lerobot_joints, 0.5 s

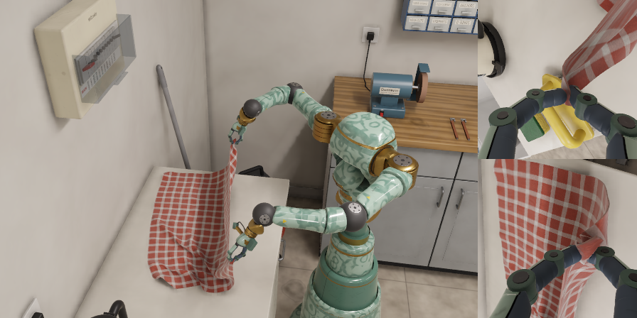R joints 95 109 -82 128 -109 82 45, 281 -431 1093, 39 -30 -87, -80 37 -48, 0, tips 0 10 92, 0 16 95. L joints 90 17 -78 55 64 -64 36, 618 68 1082, 59 -12 -80, -80 4 -60, 0, tips 0 9 96, 0 1 91. Torso joints 439. Camera 1179 923 2169, -46 -67 -58, -82 57 -1
{"right_j1.pos": 95.1, "right_j2.pos": 109.2, "right_j3.pos": -82.1, "right_j4.pos": 127.7, "right_j5.pos": -108.9, "right_j6.pos": 81.8, "right_j7.pos": 45.3, "right_grip.pos": 0, "right_thumb_x.pos": 0.0, "right_thumb_y.pos": 10.1, "right_thumb_z.pos": 92.3, "right_index_x.pos": 0.0, "right_index_y.pos": 15.6, "right_index_z.pos": 94.9, "left_j1.pos": 89.6, "left_j2.pos": 16.5, "left_j3.pos": -78.2, "left_j4.pos": 54.7, "left_j5.pos": 64.1, "left_j6.pos": -63.9, "left_j7.pos": 35.9, "left_grip.pos": 0, "left_thumb_x.pos": 0.0, "left_thumb_y.pos": 9.1, "left_thumb_z.pos": 95.6, "left_index_x.pos": 0.0, "left_index_y.pos": 0.8, "left_index_z.pos": 91.5, "t1.pos": 438.9}

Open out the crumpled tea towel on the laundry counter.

{"right_j1.pos": 87.8, "right_j2.pos": 107.9, "right_j3.pos": -102.0, "right_j4.pos": 127.7, "right_j5.pos": -96.6, "right_j6.pos": 72.8, "right_j7.pos": 58.1, "right_grip.pos": 0, "right_thumb_x.pos": 0.0, "right_thumb_y.pos": 31.5, "right_thumb_z.pos": 65.3, "right_index_x.pos": 0.0, "right_index_y.pos": -25.4, "right_index_z.pos": 56.0, "left_j1.pos": 80.7, "left_j2.pos": 19.7, "left_j3.pos": -79.6, "left_j4.pos": 48.3, "left_j5.pos": 73.4, "left_j6.pos": -77.6, "left_j7.pos": 28.5, "left_grip.pos": 0, "left_thumb_x.pos": 0.0, "left_thumb_y.pos": -23.0, "left_thumb_z.pos": 66.6, "left_index_x.pos": 0.0, "left_index_y.pos": 30.2, "left_index_z.pos": 55.7, "t1.pos": 438.0}
